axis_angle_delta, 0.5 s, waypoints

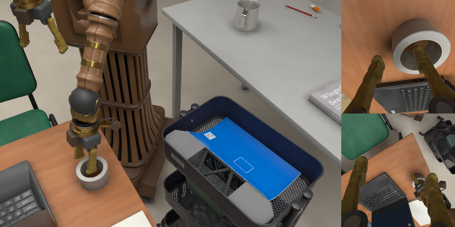R 431 3 1045, 0 0 -100, 0 100 0, 100. L 600 152 796, 17 -12 -98, 57 82 0, 53. Camera 1060 520 1529, -68 -18 -71, -25 97 0

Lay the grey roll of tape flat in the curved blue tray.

right position: 0.0 0.0 0.0; rotation: 0.45 -0.88 -0.12 0.1
left position: 0.0 0.0 -1.7; rotation: 0.37 -0.93 -0.07 0.4
